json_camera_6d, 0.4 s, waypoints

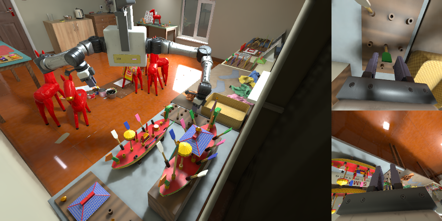R -440 -161 941, 19 67 71, -20 -69 70, 20. L 217 -18 1137, -19 70 69, 59 -48 65, 41. Base. Camera 1552, 4 -79 -62
{"right": {"position": [-0.440, -0.161, 0.941], "rotation": [-0.962, 0.275, -0.002, -0.197, -0.685, 0.701], "gripper": 0.020}, "left": {"position": [0.217, -0.018, 1.137], "rotation": [-0.785, -0.527, 0.325, 0.590, -0.479, 0.650], "gripper": 0.041}, "base": [0.000, 0.000, 0.000]}

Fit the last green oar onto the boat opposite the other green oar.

{"right": {"position": [-0.439, -0.161, 0.941], "rotation": [-0.962, 0.275, -0.002, -0.197, -0.685, 0.701], "gripper": 0.020}, "left": {"position": [0.213, -0.002, 1.153], "rotation": [-0.786, -0.526, 0.324, 0.589, -0.480, 0.650], "gripper": 0.041}, "base": [0.000, 0.000, 0.000]}
